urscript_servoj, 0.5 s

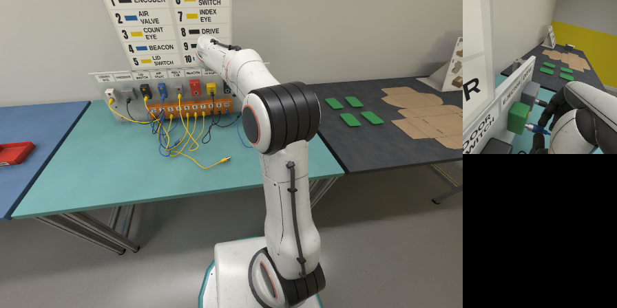R joints -13 23 76 -73 91 95, 745 -15 987, 37 -6 -93, -3 -100 6, 2, tips 24 50 154, 25 84 157, 9 62 105, -14 57 94, -31 55 84. Torso joints 343. Base. Head -8 49. Camera 19 146 1407, 65 -9 -75, -14 -99 0
servoj([-0.2298, 0.4074, 1.3268, -1.2708, 1.5848, 1.6517])
rq_move(252)
set_thumb([0.024, 0.050, 0.154])
set_index([0.025, 0.084, 0.157])
set_middle([0.009, 0.062, 0.105])
set_ring([-0.014, 0.057, 0.094])
set_little([-0.031, 0.055, 0.084])
set_torso([0.343])
set_base([0.000, 0.000, 0.0000])
set_head([-0.1355, 0.8489])

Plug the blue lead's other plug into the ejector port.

rq_move(255)
set_thumb([0.027, 0.066, 0.147])
set_index([0.029, 0.067, 0.148])
set_middle([0.009, 0.061, 0.099])
set_ring([-0.014, 0.057, 0.090])
set_little([-0.030, 0.056, 0.081])
set_head([-0.1330, 0.8487])
